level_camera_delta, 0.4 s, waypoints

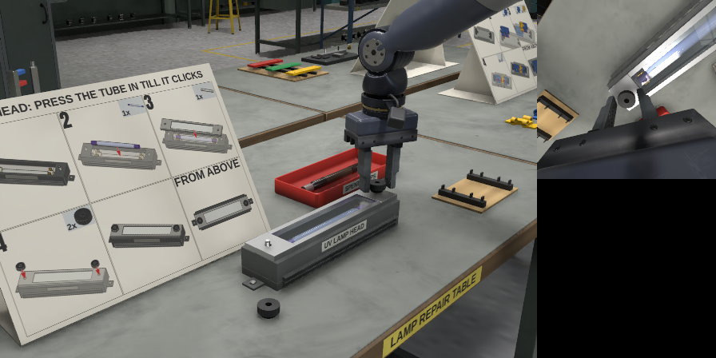R 183 393 967, 0 100 0, -93 0 -36, 39. Base. Camera 1316, 0 37 93, 100 0 0

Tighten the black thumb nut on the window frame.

R500500500500401500500 B500500500
